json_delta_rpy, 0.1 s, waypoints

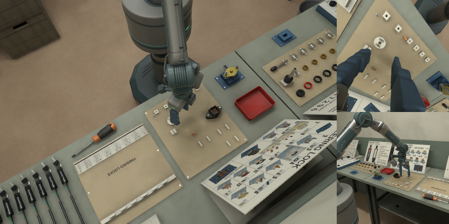R 496 -355 71, -1 7 -100, -20 98 7, 54. Camera 792 -682 964, -33 28 -90, 72 69 -5

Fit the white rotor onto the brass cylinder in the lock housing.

{"arm": {"position": {"x": -11.2, "y": -24.6, "z": -20.0}, "rotation": {"roll": 0.5, "pitch": 0.8, "yaw": -19.8}}}
